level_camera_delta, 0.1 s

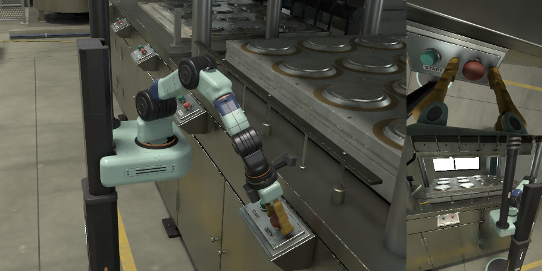R 194 632 974, 40 91 13, 30 0 -95, 60. Camera 1537, 1 40 92, 100 -3 0

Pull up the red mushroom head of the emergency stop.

R500500500500500500466
